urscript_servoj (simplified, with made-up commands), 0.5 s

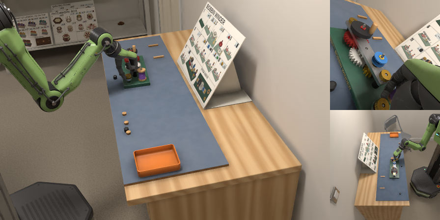R joints 14 -5 115 -93 -10, 520 -124 62, 0 -3 -100, 99 16 0, 15, tips 12 26 124, 18 67 125, 6 45 70, -10 41 62. Torso joints 700. Base. Camera -99 -1353 780, 45 70 -55, 82 -57 -6
servoj([0.2414, -0.0811, 2.0130, -1.6149, -0.1733])
rq_move(215)
set_thumb([0.012, 0.026, 0.124])
set_index([0.018, 0.067, 0.125])
set_middle([0.006, 0.045, 0.070])
set_ring([-0.010, 0.041, 0.062])
set_torso([0.700])
set_base([0.000, 0.000, 0.0000])

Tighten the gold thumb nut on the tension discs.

rq_move(255)
set_thumb([0.009, 0.046, 0.122])
set_index([0.023, 0.047, 0.121])
set_ring([-0.010, 0.041, 0.063])
set_base([0.000, 0.000, -0.0001])
